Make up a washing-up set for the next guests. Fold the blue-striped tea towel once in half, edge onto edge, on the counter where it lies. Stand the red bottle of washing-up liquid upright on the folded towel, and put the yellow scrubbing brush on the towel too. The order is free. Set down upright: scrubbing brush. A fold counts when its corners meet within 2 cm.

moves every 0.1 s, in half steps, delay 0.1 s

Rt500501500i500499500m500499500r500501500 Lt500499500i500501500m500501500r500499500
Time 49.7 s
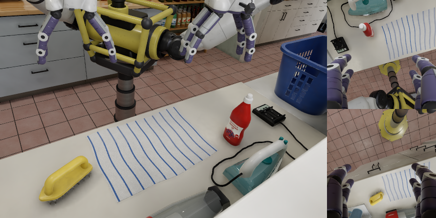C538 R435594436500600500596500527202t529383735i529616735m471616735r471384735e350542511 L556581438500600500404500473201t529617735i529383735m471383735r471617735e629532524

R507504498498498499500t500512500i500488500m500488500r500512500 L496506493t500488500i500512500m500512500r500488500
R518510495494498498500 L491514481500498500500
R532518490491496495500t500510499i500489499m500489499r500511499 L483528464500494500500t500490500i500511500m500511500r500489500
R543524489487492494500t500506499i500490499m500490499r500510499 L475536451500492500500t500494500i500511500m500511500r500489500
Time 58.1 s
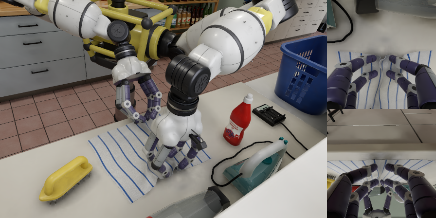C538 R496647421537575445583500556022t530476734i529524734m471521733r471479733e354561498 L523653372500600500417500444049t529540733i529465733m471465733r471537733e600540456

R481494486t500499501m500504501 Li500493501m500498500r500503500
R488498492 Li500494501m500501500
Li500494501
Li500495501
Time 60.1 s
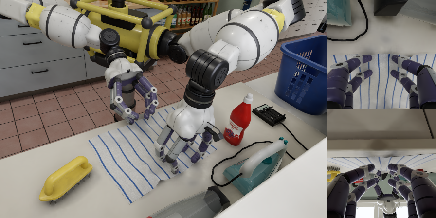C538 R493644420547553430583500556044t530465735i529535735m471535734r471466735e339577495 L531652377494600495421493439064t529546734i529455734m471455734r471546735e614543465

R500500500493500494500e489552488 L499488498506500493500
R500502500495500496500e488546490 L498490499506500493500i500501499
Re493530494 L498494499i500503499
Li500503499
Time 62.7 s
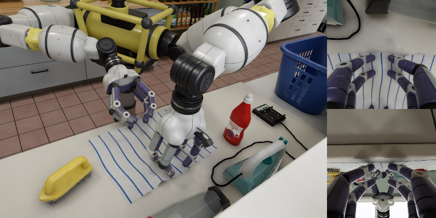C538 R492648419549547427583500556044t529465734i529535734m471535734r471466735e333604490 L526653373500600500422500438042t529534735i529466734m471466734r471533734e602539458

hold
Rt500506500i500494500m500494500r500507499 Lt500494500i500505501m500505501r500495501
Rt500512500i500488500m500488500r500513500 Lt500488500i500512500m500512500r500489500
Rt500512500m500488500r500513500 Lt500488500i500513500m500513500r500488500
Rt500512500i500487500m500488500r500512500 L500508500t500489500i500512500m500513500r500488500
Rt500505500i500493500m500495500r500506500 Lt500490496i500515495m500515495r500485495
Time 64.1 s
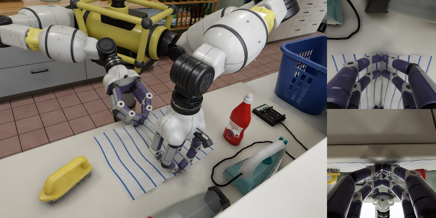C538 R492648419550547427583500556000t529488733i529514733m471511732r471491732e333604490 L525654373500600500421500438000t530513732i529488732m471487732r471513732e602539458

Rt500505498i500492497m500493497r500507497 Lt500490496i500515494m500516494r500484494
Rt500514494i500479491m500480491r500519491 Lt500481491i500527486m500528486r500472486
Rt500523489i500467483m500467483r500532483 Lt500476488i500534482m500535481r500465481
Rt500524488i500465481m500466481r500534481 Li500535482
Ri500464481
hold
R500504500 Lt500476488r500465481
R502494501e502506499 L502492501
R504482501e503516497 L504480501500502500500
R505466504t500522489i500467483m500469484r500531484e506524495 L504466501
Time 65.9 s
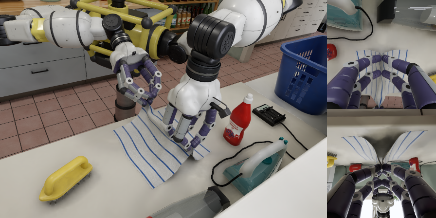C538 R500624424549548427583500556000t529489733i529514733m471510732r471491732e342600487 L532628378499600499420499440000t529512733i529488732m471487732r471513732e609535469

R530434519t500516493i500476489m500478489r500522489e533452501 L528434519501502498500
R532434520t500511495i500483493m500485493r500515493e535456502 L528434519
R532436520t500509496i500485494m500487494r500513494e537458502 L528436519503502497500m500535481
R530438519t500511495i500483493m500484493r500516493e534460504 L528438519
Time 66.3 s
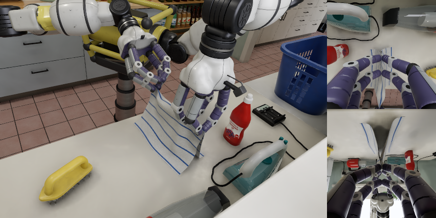C538 R507607429549548427583500556000t529488733i529514733m471511732r471491732e351588488 L539612383499600499419499442000t529512733i529488732m471487732r471512732e613533477

R529436521e532460505 L529438517502502499500
R526446518t500510496i500485494m500486494r500514494e527464506 L525448515
R521458512 L518458511501502498500
R514468508 L512472508
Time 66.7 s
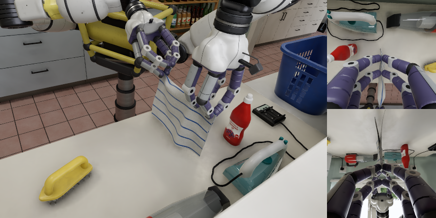C538 R514595433549548427583500556000t529488733i529514733m471511732r471491732e358580489 L545599386499600500418499443000t529512733i529488732m471487732r471512732e615532482

R508480507499500498500 L508480507
R503490503 L503490503
hold
R500500500498500499500
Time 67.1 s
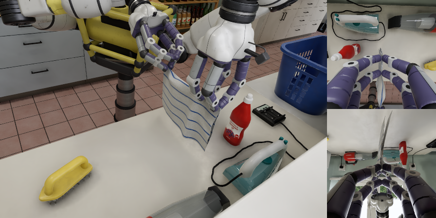C538 R515591434549547427583500556000t529488733i529514733m471511732r471491732e359579489 L547596388500600499418499443000t529512733i529488732m471487732r471512732e614532483

hold
L502500501
hold
L500500500
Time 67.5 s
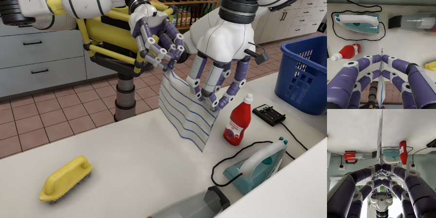C538 R515591434549547427583500556000t529488733i529514733m471511732r471491732e359579489 L547596388500600500418500443000t529512733i529488732m471487732r471512732e614531482

hold
hold
hold
hold
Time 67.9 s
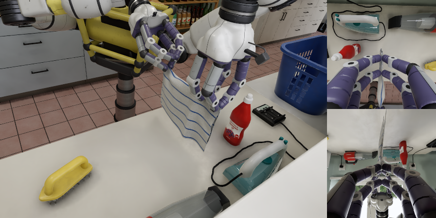C538 R515591434549547427583500556000t529488733i529513733m471511732r471491732e359579489 L547596388500600500418500443000t529512733i529488732m471487732r471512732e614531482

hold
hold
hold
hold
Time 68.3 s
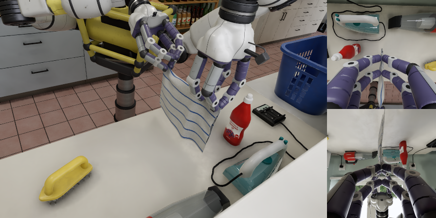C538 R515591434549547427583500556000t529488733i529513733m471511732r471491732e359579489 L547596388500600500418500443000t529512733i529488732m471487732r471512732e614531482

hold
hold
hold
hold
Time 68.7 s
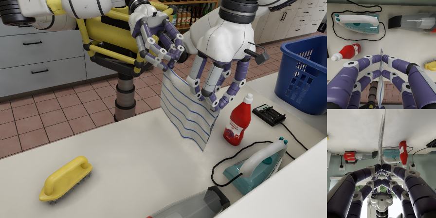C538 R515591434549547427583500556000t529488733i529513733m471511732r471491732e359579489 L547596388500600500418500443000t529512733i529488732m471487732r471512732e614531482

Ri500485494
hold
hold
hold
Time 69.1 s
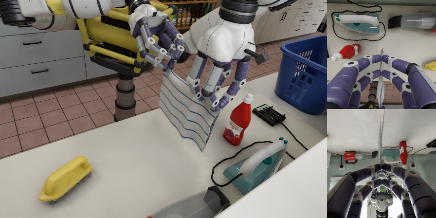C538 R515591434549547427583500556000t529488733i529513733m471511732r471491732e359579489 L547596388500600500418500443000t529512733i529488732m471487732r471512732e614531482

hold
hold
hold
hold
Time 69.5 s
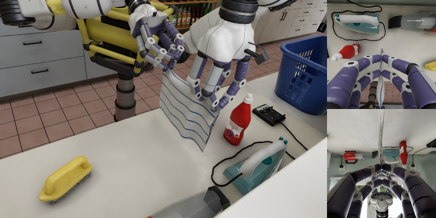C538 R515591434549547427583500556000t529488733i529513733m471511732r471491732e359579489 L547596388500600500418500443000t529512733i529488732m471487732r471512732e614531482

hold
hold
hold
hold
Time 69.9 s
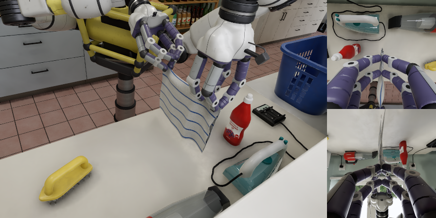C538 R515591434549547427583500556000t529488733i529513733m471511732r471491732e359579489 L547596388500600500418500443000t529512733i529488732m471487732r471512732e614531482

hold
hold
hold
hold
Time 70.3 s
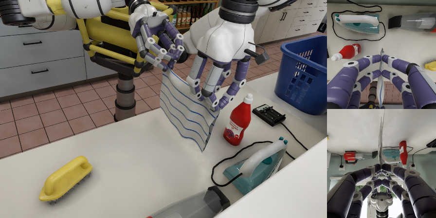C538 R515591434549547427583500556000t529488733i529513733m471511732r471491732e359579489 L547596388500600500418500443000t529512733i529488732m471487732r471512732e614531482

hold
hold
hold
hold
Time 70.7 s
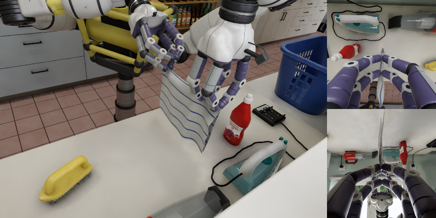C538 R515591434549547427583500556000t529488733i529513733m471511732r471491732e359579489 L547596388500600500418500443000t529512733i529488732m471487732r471512732e614531482

hold
hold
hold
hold
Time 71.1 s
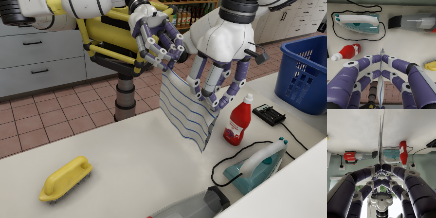C538 R515591434549547427583500556000t529488733i529513733m471511732r471491732e359579489 L547596388500600500418500443000t529512733i529488732m471487732r471512732e614531482

hold
hold
hold
hold
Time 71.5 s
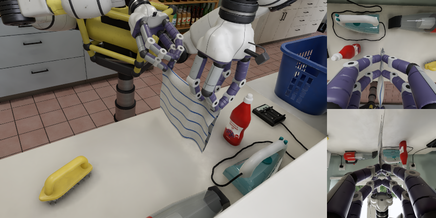C538 R515591434549547427583500556000t529488733i529513733m471511732r471491732e359579489 L547596388500600500418500443000t529512733i529488732m471487732r471512732e614531482

hold
hold
hold
hold
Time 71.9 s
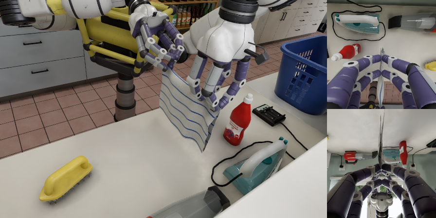C538 R515591434549547427583500556000t529488734i529513733m471511732r471491732e359579489 L547596388500600500418500443000t529512733i529488732m471487732r471512732e614531482

hold
hold
hold
hold
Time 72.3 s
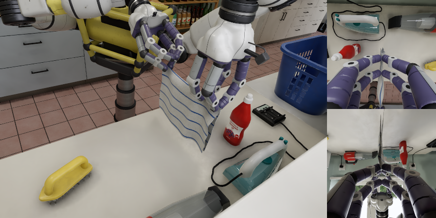C538 R515591434549547427583500556000t529488734i529513733m471511732r471491732e359579489 L547596388500600500418500443000t529512733i529488732m471487732r471512732e614531482

hold
hold
hold
hold
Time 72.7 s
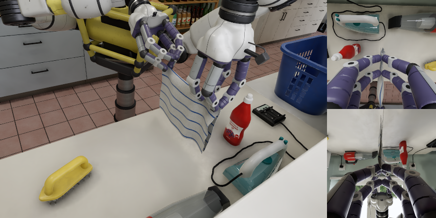C538 R515591434549547427583500556000t529488734i529513733m471511732r471491732e359579489 L547596388500600500418500443000t529512733i529488732m471487732r471512732e614531482

hold
hold
hold
Rm500485494
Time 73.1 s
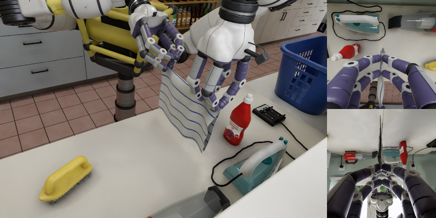C538 R515591434549547427583500556000t529488734i529513733m471511732r471491732e359579489 L547596388500600500418500443000t529512733i529488732m471487732r471512732e614531482

hold
hold
hold
hold
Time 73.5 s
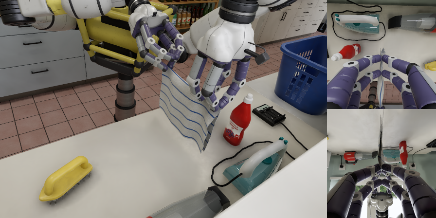C538 R515591434549547427583500556000t529488734i529513733m471511733r471491732e359579489 L547596388500600500418500443000t529512733i529488732m471487732r471512732e614531482

hold
hold
hold
hold
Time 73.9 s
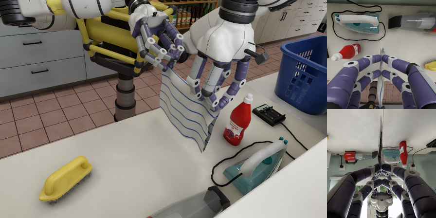C538 R515591434549547427583500556000t529488734i529512733m471511733r471491732e359579489 L547596388500600500418500443000t529512733i529488732m471487732r471512732e614531482

hold
hold
hold
hold
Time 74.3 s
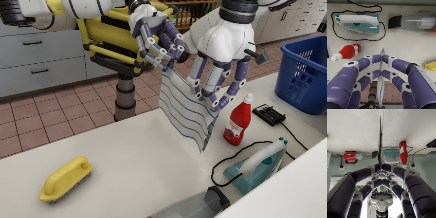C538 R515591434549547427583500556000t529487734i529512733m471511733r471491732e359579489 L547596388500600500418500443000t529512733i529488732m471487732r471512732e614531482

hold
hold
hold
hold
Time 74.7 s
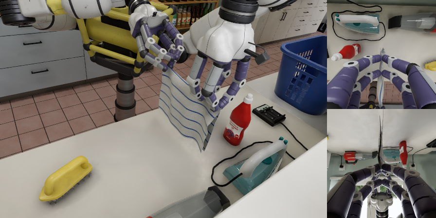C538 R515591434549547427583500556000t529487734i529512733m471511733r471491732e359579489 L547596388500600500418500443000t529512733i529488732m471487732r471512732e614531482

hold
hold
hold
hold
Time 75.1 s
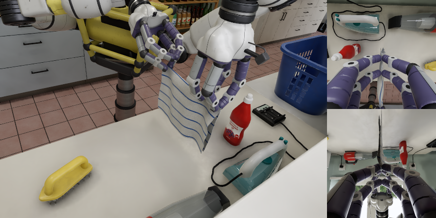C538 R515591434549547427583500556000t529487734i529512733m471511733r471491732e359579489 L547596388500600500418500443000t529512733i529488732m471487732r471512732e614531482

Rt500512495i500485494r500515494
Ri500486494
hold
Ri500485494
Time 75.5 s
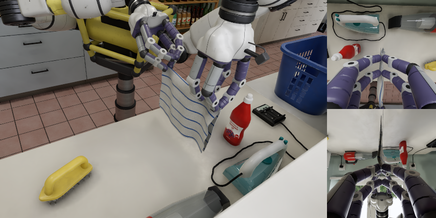C538 R515591434549547427583500556000t529487734i529512732m471511733r471491733e359579489 L547596388500600500418500443000t529512733i529488732m471487732r471512732e614531482

hold
hold
hold
hold
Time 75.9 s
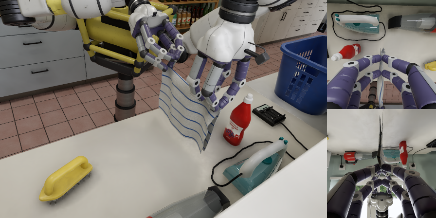C538 R515591434549547427583500556000t529487734i529512732m471511733r471491733e359579489 L547596388500600500418500443000t529512733i529488732m471487732r471512732e614531482

Rt500513494i500484493m500483492r500516492
Rt500512494i500485494m500485493r500515493
Rt500512495
hold
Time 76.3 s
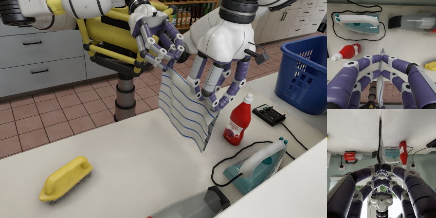C538 R515591434549547427583500556000t529487734i529512732m471511733r471491733e359579489 L547596388500600500418500443000t529512733i529488732m471487732r471512732e614531482

hold
hold
hold
hold
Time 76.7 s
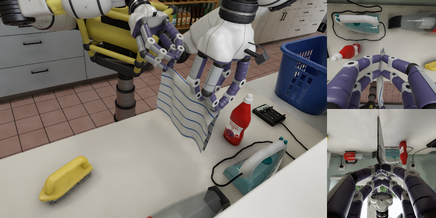C538 R515591434549547427583500556000t529487734i529512732m471511733r471491733e359579489 L547596388500600500418500443000t529512733i529488732m471487732r471512732e614531482

hold
R492512493503500497500 L492512493503500497500
R481524486506500493500 L482526489506500493500
R467538476507500490500t500514494i500483493m500482492r500517492 L467540478508500488500
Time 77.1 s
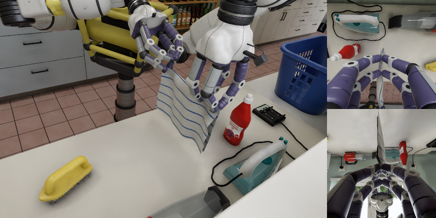C538 R514592434550547427583498556000t529487734i529512732m471511733r471491733e358580489 L546597387501600501418502443000t529512733i529488732m471487732r471512732e613531481

R460546472508500486500t500513494i500485494m500484493r500516493 L460546474508500486500
R453548470508500486500r500515493 L453544470508500486500e444502434
R451544469508498488500 L453542468508500488500e449512431
R453542468507498490500t500514494i500483493m500482492r500517492 L455544468507500492500e447512437
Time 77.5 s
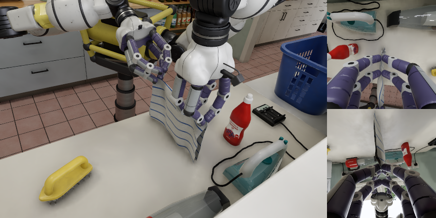C538 R504603427555546430582485555000t529487734i529512732m471511733r471491733e344597488 L536609380513599509419516444000t529512733i529488732m471487732r471512732e597529466

R451540469507500490500t500512494i500485494m500484493r500515493e443554509 L453540470505500491500e454520437
R449542467507500490500e443554511 L451540467505502491500e447518439
R450544465507500490500e447558512 L451544467505502491500e445522438
R451544467507500490500e450558515 L453544470505500491500e449528439
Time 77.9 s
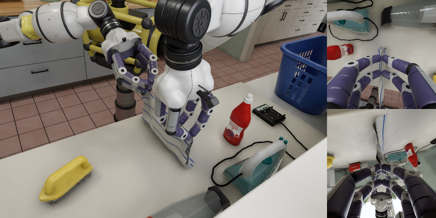C538 R495611421558546432581477554000t529487734i529512732m471511733r471491733e335606489 L527616374519597514420524445000t529512733i529489732m471487732r471512732e588532455

R453542470507500492500t500514494i500484493m500482492r500517492 L455544470505500491500e443526444
R451544467507500492500t500513494i500486494m500484493r500515493 L455546468504500493500e448534443
R453546470507500492500 L455546470504500493500e451536446
R456550471507500492500t500514494i500484493m500482492r500517492 L456548471504500493500e442530454
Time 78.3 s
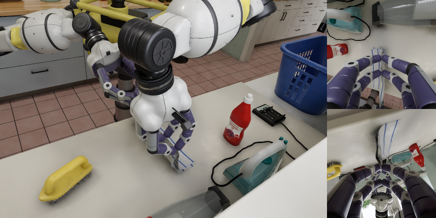C538 R484621413561545435579469553000t529487734i529512732m471511733r471491733e325618492 L517626368526595518422532446000t529512733i529489732m471487732r471512732e575538442

R455550470505500491500t500512494i500486494m500484493r500515493 L456548471504500493500e442534454
R455552470505500491500 L458550473504500493500e449546452
R456550471505500491500t500515493i500482492m500480491r500519491 L458552471502502492500e449548452
R456550471507500492500t500518492i500478490m500477489r500523489 L458552473502502492500e454560449
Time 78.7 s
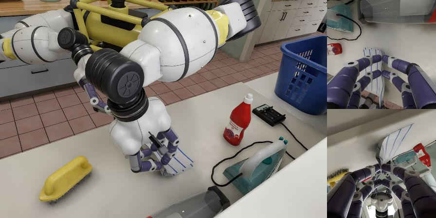C538 R475632407564544437577462551000t529487734i529512732m471511733r471491733e316630497 L508637361532592523424539448000t529512733i529489732m471487732r471512732e562547430

R456546471504500493500i500479491r500522490 L458546473504500493500e462578445
R463542477504500493500i500478490m500477489r500523489 L465542475504500493500e470582452
R472534481504500495500t500517492i500479491m500478490r500522490 L472536481502500494500e478574460
R479522488503500497500t500514494i500483493m500482492r500518492 L480524490501500496500e485556473
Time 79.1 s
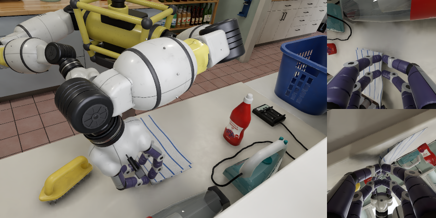C538 R466642401567542439574455550000t529487734i529512732m471511733r471491733e309639502 L499646356537589526426545449000t529512733i529489732m471487732r471512732e552563419

R488514492t500512495i500486495m500485494r500515494 L490514493e491538481
R493506496i500486494 L495508496e495520488
R498502499500502500500m500484493r500515493
Ri500485494 L500500500
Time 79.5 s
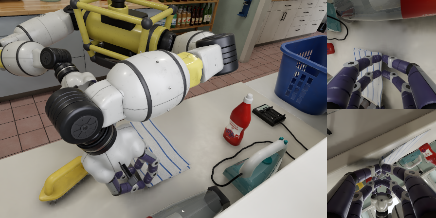C538 R464645400567542439574454550000t529487734i529512732m471511733r471491733e307642504 L497649354538589526427546450000t529512733i529489732m471487732r471512732e550572414

R500500500
hold
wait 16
L500498500
R495494496499500502500t500510495i500489495m500488494r500511494 L495494496499500502500t500480490i500529485m500530485r500470485
